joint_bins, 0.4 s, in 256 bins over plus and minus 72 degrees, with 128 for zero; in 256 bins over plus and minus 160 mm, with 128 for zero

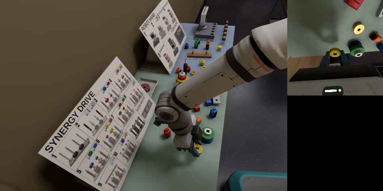R joints 9 42 96 3 67 6, 532 -65 61, -41 12 -90, -29 -96 0, 34. Torso joints 471. Camera 621 206 638, 15 -66 -73, -99 -9 -12

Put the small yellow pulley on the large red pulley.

135 121 116 125 147 123 0 128
